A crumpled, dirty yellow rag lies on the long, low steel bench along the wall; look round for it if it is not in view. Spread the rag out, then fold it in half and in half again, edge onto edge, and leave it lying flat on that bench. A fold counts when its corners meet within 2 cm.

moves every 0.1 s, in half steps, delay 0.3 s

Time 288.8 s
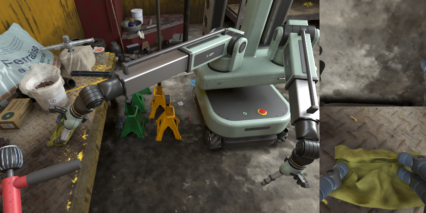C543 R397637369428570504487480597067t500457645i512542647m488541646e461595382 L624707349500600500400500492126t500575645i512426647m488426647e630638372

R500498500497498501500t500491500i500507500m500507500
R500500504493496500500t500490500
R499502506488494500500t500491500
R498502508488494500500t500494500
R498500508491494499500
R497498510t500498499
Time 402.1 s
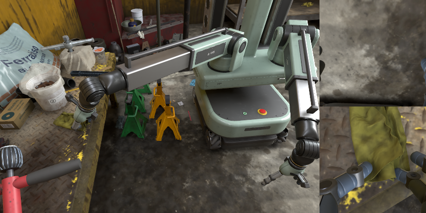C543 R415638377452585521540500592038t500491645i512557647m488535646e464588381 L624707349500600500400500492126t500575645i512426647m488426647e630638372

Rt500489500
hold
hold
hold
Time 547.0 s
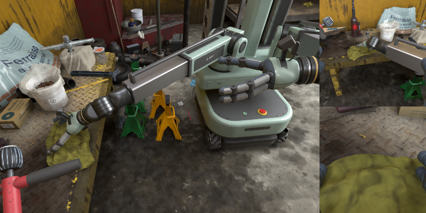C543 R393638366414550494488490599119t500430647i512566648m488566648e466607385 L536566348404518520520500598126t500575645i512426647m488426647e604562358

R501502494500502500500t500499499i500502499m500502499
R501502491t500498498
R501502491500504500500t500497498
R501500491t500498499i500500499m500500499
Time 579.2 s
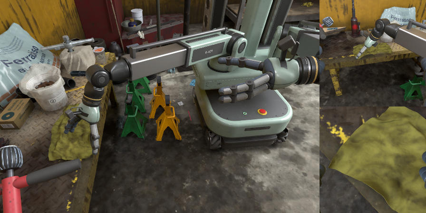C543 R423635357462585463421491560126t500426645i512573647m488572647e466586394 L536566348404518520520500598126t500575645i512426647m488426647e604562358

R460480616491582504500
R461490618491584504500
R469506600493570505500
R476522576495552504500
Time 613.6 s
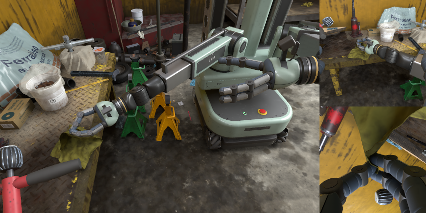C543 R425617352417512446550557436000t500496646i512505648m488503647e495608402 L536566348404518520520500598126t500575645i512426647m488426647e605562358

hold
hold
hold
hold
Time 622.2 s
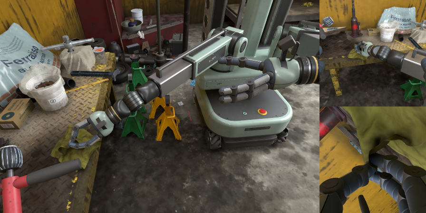C543 R421629347417532454553573457000t500497646i512505648m488499646e489608394 L536566348404518520520500598126t500575645i512426647m488426647e605562358

R527512462503528483500
R524510463502530485500
R523508465498530487500
R518508469497528489500
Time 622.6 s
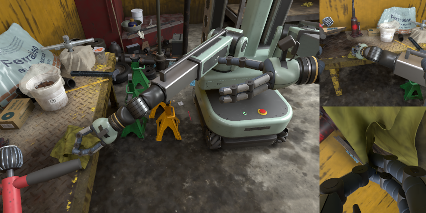C543 R425631342416542466554571454000t500497646i512505648m488499646e493605383 L536566348404518520520500598126t500575645i512426647m488426647e605562358

R515508474499524490500
hold
hold
hold
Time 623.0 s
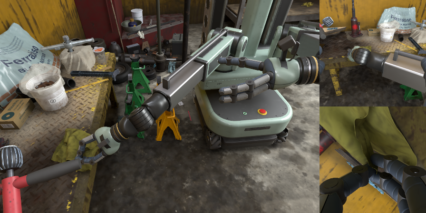C543 R429634337415548480551566445000t500497646i512505648m488499646e496604370 L536566348404518520520500598126t500575645i512426647m488426647e605562358

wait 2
R502492501
R501486503499498502500
R502472504498494503500
R503462506499490506500
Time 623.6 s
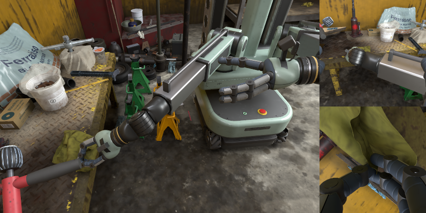C543 R430634335415550484550565443000t500497646i512505648m488499646e496603365 L536566348404518520520500598126t500575645i512426647m488426647e605562358

R507454509499486506500
R509454508500484504500
R518456508499480502500
R526462506499478502500
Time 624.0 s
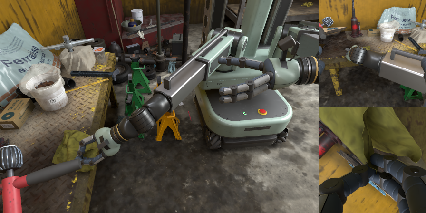C543 R430631336415549481550566444000t500497646i512505648m488499646e497601367 L536566348404518520520500598126t500575645i512426647m488426647e605562358

R532474505501476498500
R532484500500476496500
R532494498501480494500
R528498496500484496500
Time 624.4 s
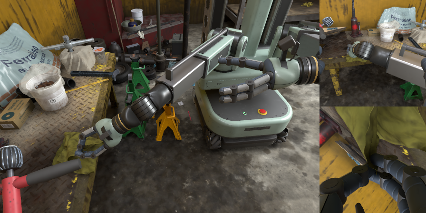C543 R432624337416547472555566449000t500497646i512505648m488499646e499596374 L536566348404518520520500598126t500575645i512426647m488426647e605562358

R520500498501490498500
hold
hold
hold
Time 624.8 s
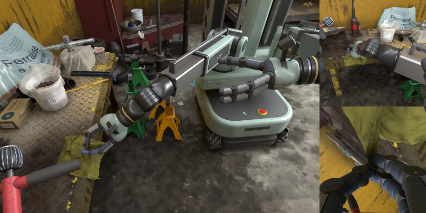C543 R438623336422550463562565456000t500497646i512505648m488499646e501594379 L536566348404518520520500598126t500575645i512426647m488426647e605562358

hold
R493510496504506493500
R486524492505512487500
R481534489507516483500
R478536490508518482500
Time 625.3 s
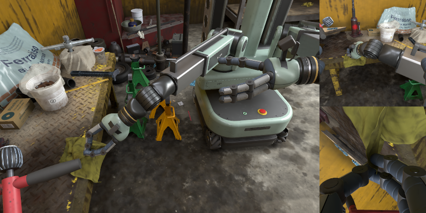C543 R439623336423550461563565458000t500497646i512505648m488499646e502594380 L536566348404518520520500598126t500575645i512426647m488426647e605562358

R477536491509514480500
R477536491508510479500
R481532493507508481500
R485528494505506484500
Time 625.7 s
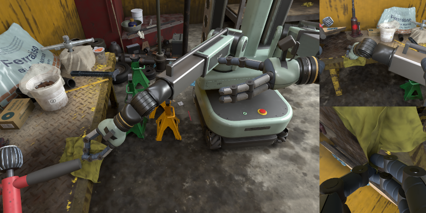C543 R436628335424557469565562455000t500497646i512505648m488499646e498594374 L536566348404518520520500598126t500575645i512426647m488426647e605562358

R490522497
R496518500
R498514499501500498500
R500510500
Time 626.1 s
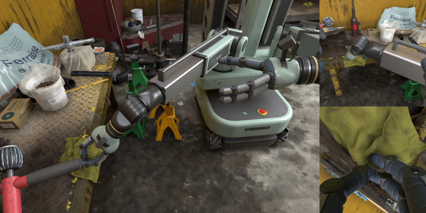C543 R433634334430567475569556454000t500497646i512505648m488499646e491595368 L536566348404518520520500598126t500575645i512426647m488426647e605562358

R500506500
hold
hold
hold
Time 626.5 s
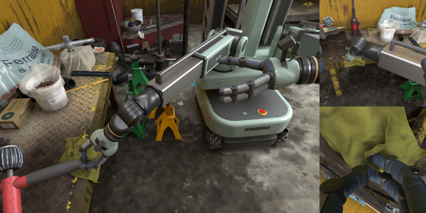C543 R432638334431568476570555454000t500497646i512505648m488499646e490597368 L536566348404518520520500598126t500575645i512426647m488426647e605562358

hold
R500498500
hold
R495500501
R489498503
R484498504
R484496504
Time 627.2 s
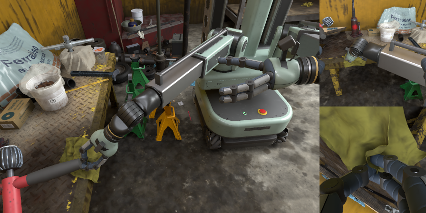C543 R432638334431568476570555454000t500497646i512505648m488499646e490597368 L536566348404518520520500598126t500575645i512426647m488426647e605562358

R481494505
R481492505
R480494507
R477498507
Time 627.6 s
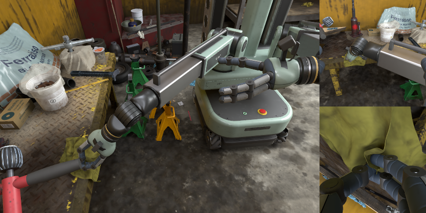C543 R430639334431568476570555454000t500497646i512505648m488499646e488597368 L536566348404518520520500598126t500575645i512426647m488426647e605562358

R477500507
R477500507
hold
R491500504
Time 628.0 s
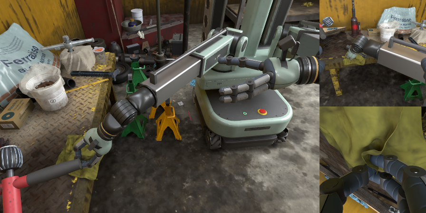C543 R426638335431568476570555454000t500497646i512505648m488499646e485597368 L536566348404518520520500598126t500575645i512426647m488426647e605562358

hold
hold
R500500500
hold
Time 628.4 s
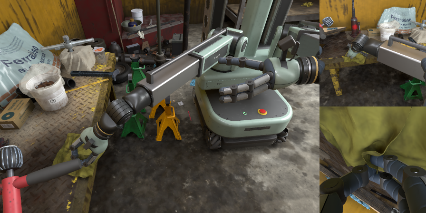C543 R423638336431568476570555454000t500497646i512505648m488499646e482597369 L536566348404518520520500598126t500575645i512426647m488426647e605562358

R497500501
R491500504
R483500509499502502500
R477500512
R472500516498504503500
R469500517
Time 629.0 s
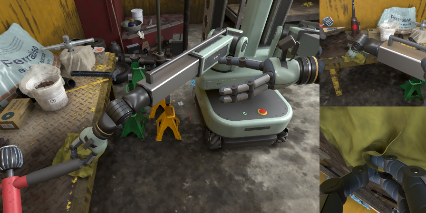C543 R423638336431568476570555454000t500497646i512505648m488499646e482597369 L536566348404518520520500598126t500575645i512426647m488426647e605562358

R469500517501502503500
R468500516501502503500
R470500515
R474500513498504503500
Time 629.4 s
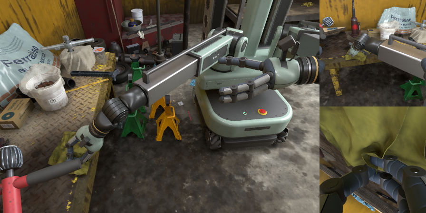C543 R418638338430567477569555453000t500497646i512505648m488499646e479597371 L536566348404518520520500598126t500575645i512426647m488426647e605562358

R481500509
R488500505499502502500
hold
R499500502
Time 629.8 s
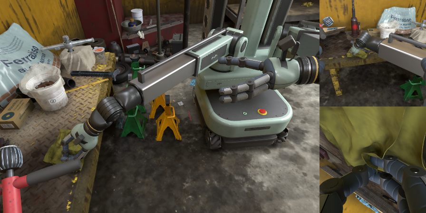C543 R413638341429566478567556452000t500497646i512505648m488499646e475598372 L536566348404518520520500598126t500575645i512426647m488426647e605562358

hold
hold
R502492501499498502500
R505484499500494504500
R516474493499490506500
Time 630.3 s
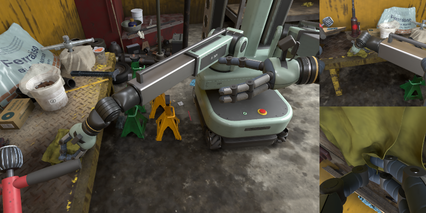C543 R412638341428566478566557451000t500497646i512505648m488499646e474598372 L536566348404518520520500598126t500575645i512426647m488426647e605562358

R527468486497488510500
R538472474498490508500
R546480469
R544490468
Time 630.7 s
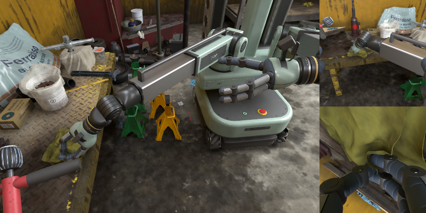C543 R413635341427564475567558453000t500497646i512505648m488499646e475597373 L536566348404518520520500598126t500575645i512426647m488426647e605562358

R536498475
R528504479
R522508485
R514506492
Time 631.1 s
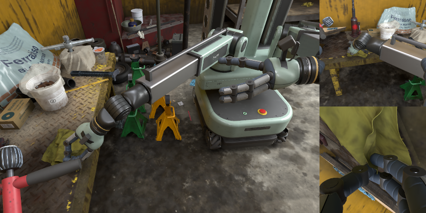C543 R420633336426562472567559455000t500497646i512505648m488499646e481596372 L536566348404518520520500598126t500575645i512426647m488426647e605562358

hold
hold
R503498499
hold
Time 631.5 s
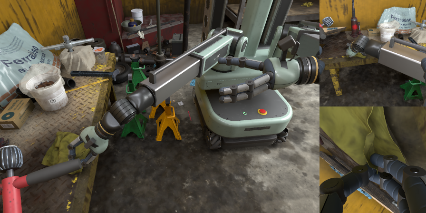C543 R423634334426562472567559455000t500497646i512505648m488499646e485597370 L536566348404518520520500598126t500575645i512426647m488426647e605562358

hold
R507500495494500494500
R515504490488502488500
R518506485486502487500
R519508483489500491500
R518508485494500494500
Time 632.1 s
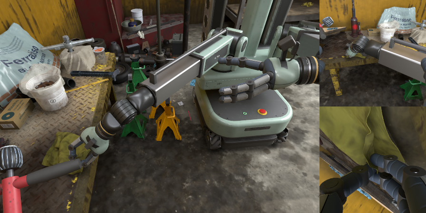C543 R424634333427562472567559455000t500497646i512505648m488499646e485597369 L536566348404518520520500598126t500575645i512426647m488426647e605562358

R514506487
R510504492
hold
R503498499
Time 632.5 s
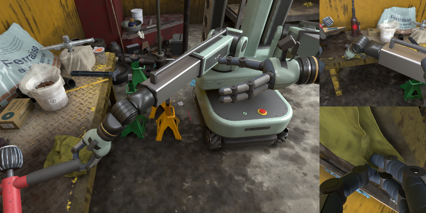C543 R427636331430564468570552451000t500497646i512505648m488499646e486597369 L536566348404518520520500598126t500575645i512426647m488426647e605562358

hold
hold
R500500500506494501500
R497504501511490502500
R492504509512492500500
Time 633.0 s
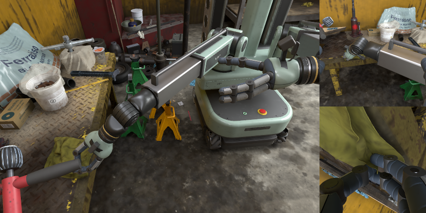C543 R428637330431565468570551450000t500497646i512505648m488499646e486598368 L536566348404518520520500598126t500575645i512426647m488426647e605562358

R486502520506494497500
R487500530
R489500535499496497500
R493500540498494499500
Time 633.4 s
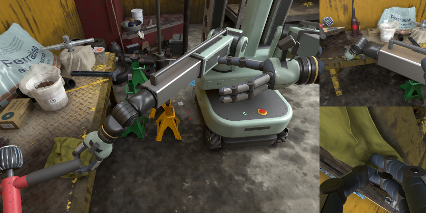C543 R427638330432566468572553456000t500497646i512505648m488499646e486598368 L536566348404518520520500598126t500575645i512426647m488426647e605562358

R492500542497494498500
R495500541497494498500
R495500541497494498500
R495500541
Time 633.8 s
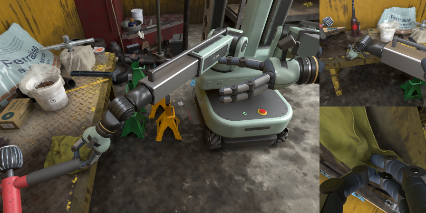C543 R425637335433567467574553458000t500497646i512505648m488499646e483597374 L536566348404518520520500598126t500575645i512426647m488426647e605562358

R493500540498494499500
R493500540497494498500
R495500541495492497500
R495500541495492497500
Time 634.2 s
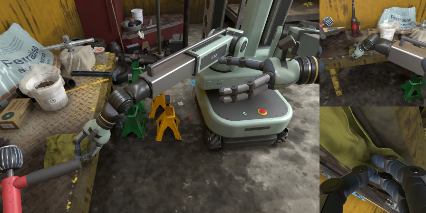C543 R425637342435567464576551459000t500497646i512505648m488499646e482597381 L536566348404518520520500598126t500575645i512426647m488426647e605562358

R495500541495492497500
R494500538495492497500
R493500540495492497500
R496500539495492497500
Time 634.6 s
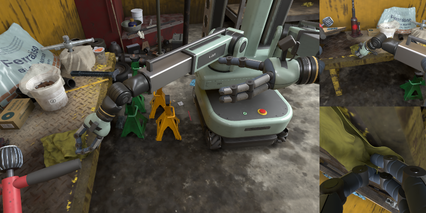C543 R424637348438567460578549461000t500497646i512505648m488499646e480597390 L536566348404518520520500598126t500575645i512426647m488426647e605562358

R496500539497492498500
R498500527
R498500515498496499500
hold
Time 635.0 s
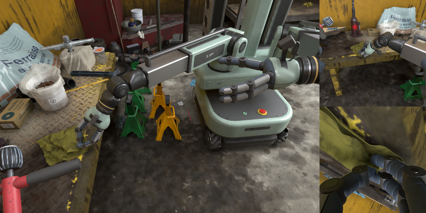C543 R423637355441567455581547464000t500497646i512505648m488499646e478597398 L536566348404518520520500598126t500575645i512426647m488426647e605562358

hold
hold
hold
hold
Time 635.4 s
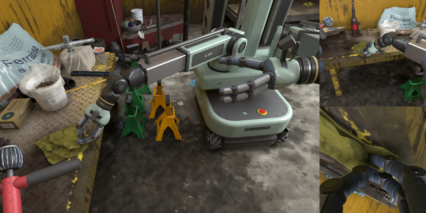C543 R422637358443567452582546465000t500497646i512505648m488499646e478598402 L536566348404518520520500598126t500575645i512426647m488426647e605562358

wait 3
R498500511502500497500
R498500524502498492500
R496500535502496489500
R494500538502496489500
R494500538502496489500
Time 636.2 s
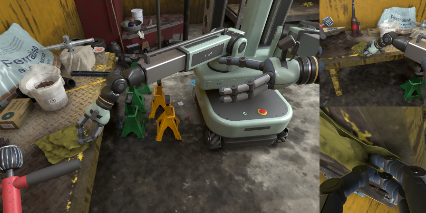C543 R422637359444567452583545466000t500497646i512505648m488499646e477597402 L536566348404518520520500598126t500575645i512426647m488426647e605562358

R495500536502496489500
R494500538502496489500
R494500538503496488500
R493500540502496489500
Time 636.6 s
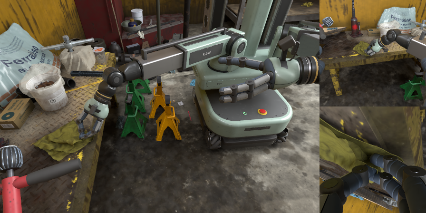C543 R421637365449571452586540468000t500497646i512505648m488499646e474596407 L536566348404518520520500598126t500575645i512426647m488426647e605562358

R495500541502496489500
R494500545501498491500
R494500545501498491500
R494500545501498491500
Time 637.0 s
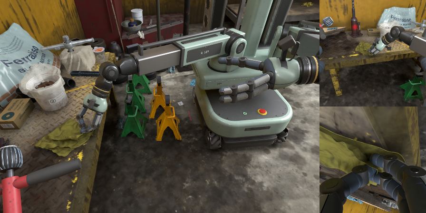C543 R420637371455574451589535471000t500497646i512505647m488499646e470594412 L536566348404518520520500598126t500575645i512426647m488426647e605562358

R494500545501498491500
R493500544501498491500
R494500543502498492500
R495500532
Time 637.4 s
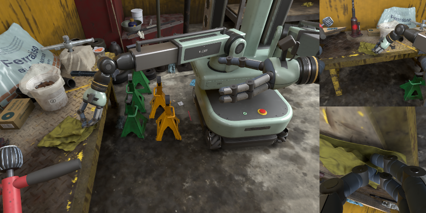C543 R420637378459577451591531472000t500497646i512505647m488499646e467593419 L536566348404518520520500598126t500575645i512426647m488426647e605562358

hold
hold
hold
hold
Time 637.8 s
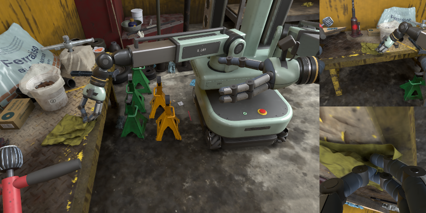C543 R419637385462579451592527473000t500497646i512505647m488499646e465592424 L536566348404518520520500598126t500575645i512426647m488426647e605562358

R500488500498500496500
R500478500496498495500
R502470504495496493500t500512494i500488495m500494497
R504472509495492493500t500510496i500490496m500495498
R505476512495492493500t500510495
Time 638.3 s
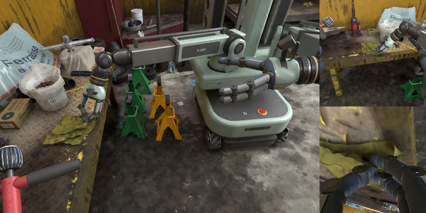C543 R419637385463579450593526473000t500497646i512505647m488499646e464591425 L536566348404518520520500598126t500575645i512426647m488426647e605562358

R505478515493490491500t500511495m500495497
R510484515496490491500i500489495m500494497
R512490519496492491500
R515496522497492494500t500511494
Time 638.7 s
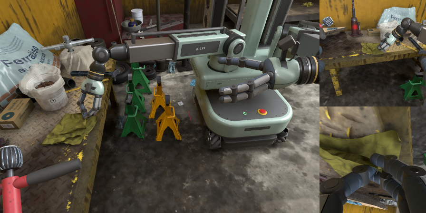C543 R419633387469579447595521476000t500497646i512505648m488500646e462588428 L536566348404518520520500598126t500575645i512426647m488426647e605562358

R516498521497492494500t500512494
R512498516i500488495
hold
Rm500493496
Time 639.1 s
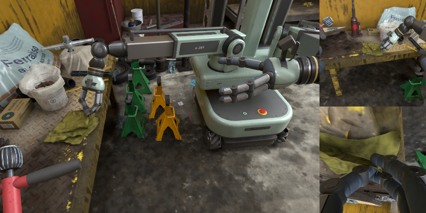C543 R421632390475579444597516480000t500497646i512505648m488500646e460586432 L536566348404518520520500598126t500575645i512426647m488426647e605562358

Ri500488494
Rt500513493
Ri500487494m500493496
R500490500499498502500m500492496
R498476499497496505500
R496464500496496507500t500514493
R494458499497496510500
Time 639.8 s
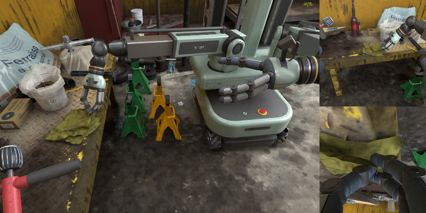C543 R422632391478579443597515482000t500497646i512505648m488499646e460587434 L536566348404518520520500598126t500575645i512426647m488426647e605562358

R494456499497496510500
R495454497496494511500
R495462497495496509500
hold
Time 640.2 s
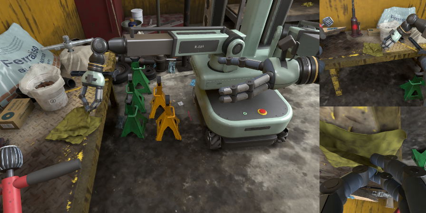C543 R421627391476577441597518484000t500497646i512505648m488499646e460584435 L536566348404518520520500598126t500575645i512426647m488426647e605562358

hold
R500494500
hold
hold
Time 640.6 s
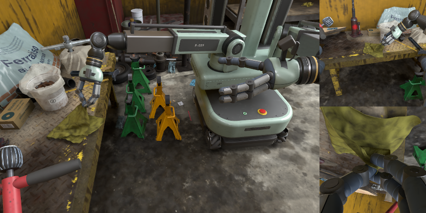C543 R420621391474574439596522486000t500497646i512505648m488499646e460580436 L536566348404518520520500598126t500575645i512426647m488426647e605562358

R511510502
R518522501
R525532501
R528532500
R528532500501498503500
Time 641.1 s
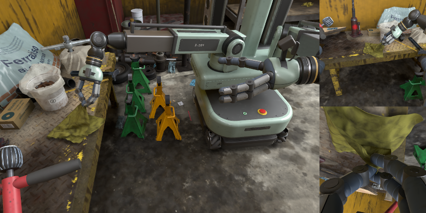C543 R421621391474574438596522486000t500497646i512505648m488499646e460580436 L536566348404518520520500598126t500575645i512426647m488426647e605562358

R526530499501498505500
R523528500503496506500
R523524500505496507500
R516516500
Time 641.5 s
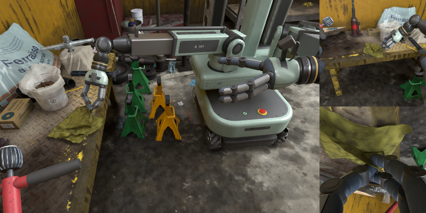C543 R425627391474574438596523486000t500497646i512505648m488499646e464585436 L536566348404518520520500598126t500575645i512426647m488426647e605562358

R509508501
hold
hold
hold
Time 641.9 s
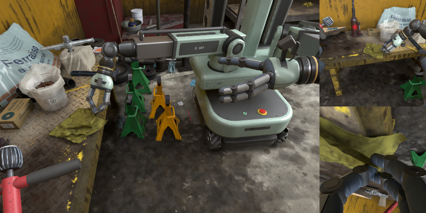C543 R428632391472574439596527488000t500498646i512505648m488499646e469589436 L536566348404518520520500598126t500575645i512426647m488426647e605562358

R500504500t500513493
R498510499t500505496i500494496m500500498
Rt500490499i500508498m500513500
Rt500485499i500517499m500519500
R500500500t500478501i500519500m500518501
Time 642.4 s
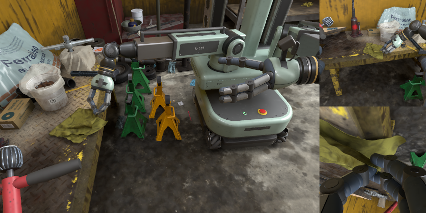C543 R428633391472574439596527489000t500497646i512505648m488499646e469590436 L536566348404518520520500598126t500575645i512426647m488426647e605562358

Rt500483501m500516501
Rt500491501i500506500m500509501
hold
hold
